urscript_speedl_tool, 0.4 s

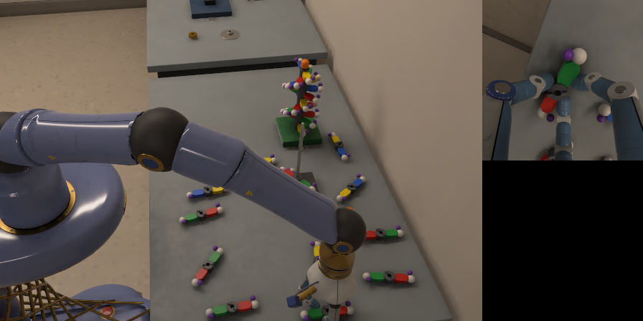R 163 878 491, 0 100 0, -7 0 100, 23, tips 0 -20 146, 16 11 145, -16 11 145. Base. Camera 1675, 0 69 72, 100 0 0

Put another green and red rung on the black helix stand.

speedl(in_tool([0.000, 0.000, 0.000, 0.00, 0.00, 0.00]), a=5)
rq_move(252)
set_thumb([0.000, 0.000, 0.000])
set_index([0.003, 0.000, 0.003])
set_middle([-0.004, -0.003, 0.003])
set_base([0.000, 0.000, 0.000])
